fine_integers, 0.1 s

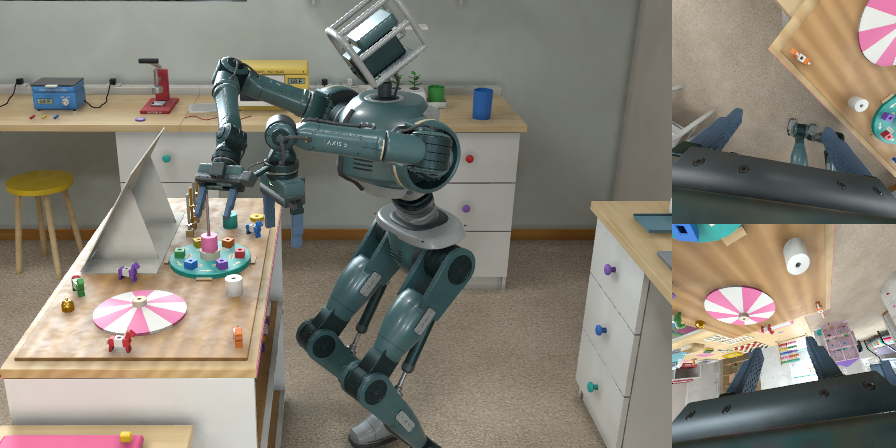R 537 52 204, 51 57 -65, -75 66 0, 59. L 500 344 255, 0 0 -100, 0 -100 0, 110. Base. Camera 1171 1700 887, -47 -80 -38, -86 51 0
53713,5161,20361,-9521,21078,4344,5945,50001,34415,25507,-31411,-1,1,11000,0,0,0

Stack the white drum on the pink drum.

52205,8311,16213,-9495,21303,4235,5945,50022,34395,25497,-31416,-2,-5,11000,-4,5,0
